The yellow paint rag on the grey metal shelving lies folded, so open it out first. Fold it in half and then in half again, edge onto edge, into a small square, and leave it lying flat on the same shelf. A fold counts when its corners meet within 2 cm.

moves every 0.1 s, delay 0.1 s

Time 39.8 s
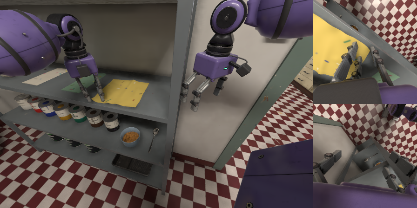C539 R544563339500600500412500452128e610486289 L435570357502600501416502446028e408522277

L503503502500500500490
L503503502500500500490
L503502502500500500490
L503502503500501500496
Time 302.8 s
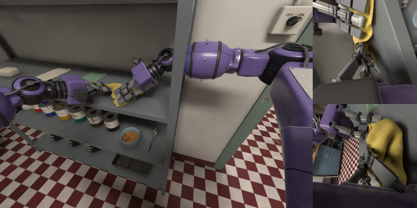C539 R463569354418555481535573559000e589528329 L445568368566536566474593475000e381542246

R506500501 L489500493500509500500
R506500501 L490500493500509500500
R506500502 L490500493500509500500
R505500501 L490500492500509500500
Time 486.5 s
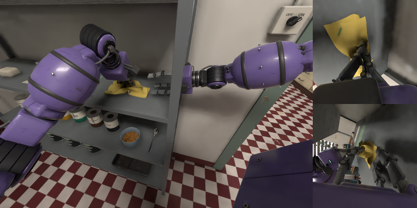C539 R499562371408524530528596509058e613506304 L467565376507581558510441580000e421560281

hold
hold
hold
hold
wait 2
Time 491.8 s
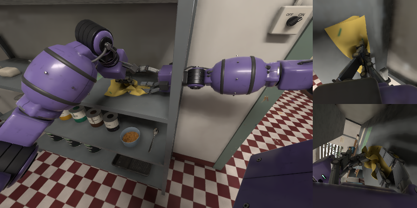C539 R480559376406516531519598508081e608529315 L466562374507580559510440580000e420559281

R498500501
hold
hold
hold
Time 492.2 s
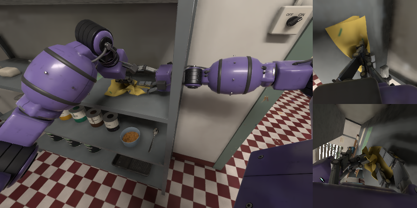C539 R479559376406516531519598508081e608529316 L466562374507580559510440580000e419559281

R505500498 L500501500
R510500496 L500502500
R513500495 L500503500499500500500
R513500495 L500503501
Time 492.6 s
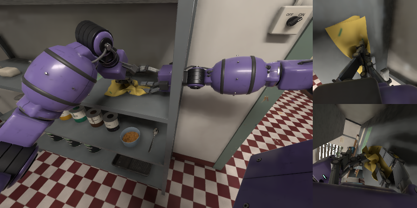C539 R483559375406516531519598508081e610527313 L466563374507581559510441580000e420559281

R513500496 L501503501
R513500495 L501503500499500500500
R513500495e503480492 L500503500
R513501496 L500502500499500500500
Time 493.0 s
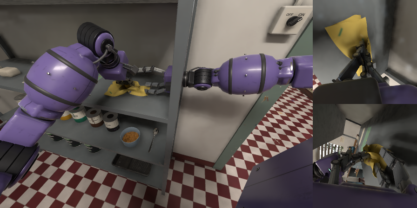C539 R489560373406516531519598508081e612520309 L466564374507581558510442581000e420559281

R514500496 L500503500
R514500495 L500503500499500500500
R514499495 L500502500
R514499497
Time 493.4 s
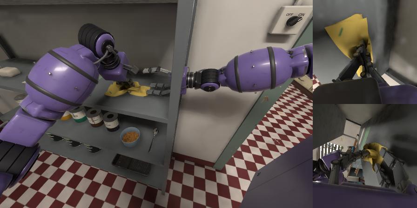C539 R495559371406516531519598508081e611509306 L466565374507582557510443582000e420560281

R513499498
R512499498
R507500498
R502500499
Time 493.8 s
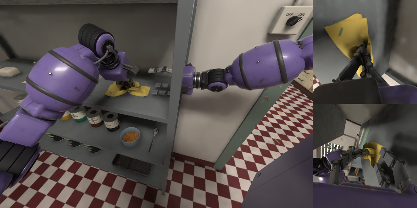C539 R500559370406516531519598508081e609501304 L466565374507582557510443582000e420560281

hold
hold
L500501501499500500500
L500503501498500500512
L501505501
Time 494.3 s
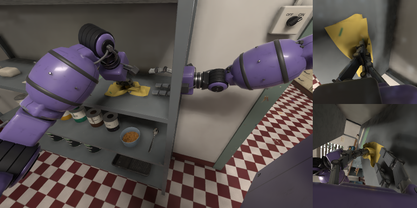C539 R500559370406516531519598508081e610501304 L466565374507583556510444582000e421559282

L501505501500500500526
L501501503
L501497505500500500540e506499503
L501495507500500500525
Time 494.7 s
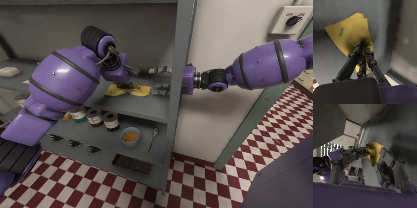C539 R500559370406516531519598508081e610501304 L467566375507583555510444582026e422559282

L501497507500500500520
L501496507
L501496508500500500511
L501496509
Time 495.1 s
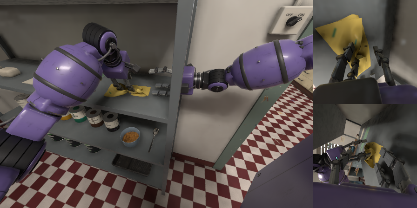C539 R500559370406516531519598508081e610502304 L467565378507583555510444583058e424557284

L501498508
L501498505
L501499503
hold
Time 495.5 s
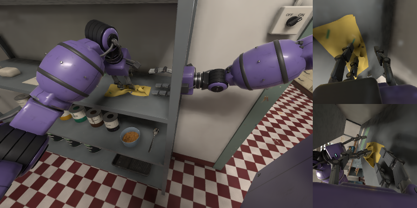C539 R500559370406516531519598508081e610502304 L467564381507583555510445583060e426555285

hold
hold
L498494495502501500494
L495488489504502500487
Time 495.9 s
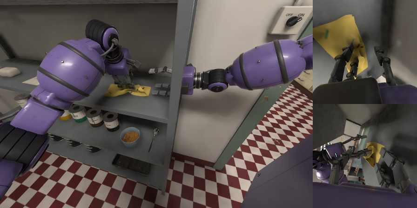C539 R500559370406516531519598508081e609502304 L467563381507583556511444582060e425555284

L492486484505503499500
L490488483506504499481
L489491482506505499500
L488493481507505498490
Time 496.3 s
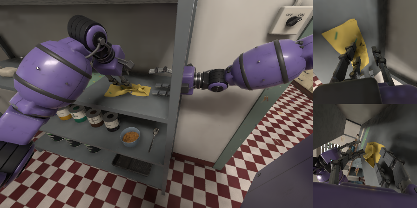C539 R500559370406516531519598508081e610502304 L463558373511577563515436576041e416559279

L486493480507505498500e480518480
L486494480507505498495
L488495483506505498500
L490496486505504499500
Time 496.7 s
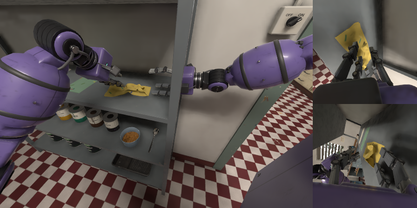C539 R500559370406516531519598508081e610502304 L457555365519569570518428567030e407566270

L494498492503502500500
hold
hold
hold
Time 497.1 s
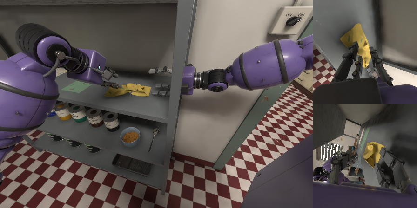C539 R500559370406516531519598508081e610502304 L456554363520567571519426564030e405568267

R501498498504498495488
R502497497509495491475
R502496496511494489500
R502497497511494489467
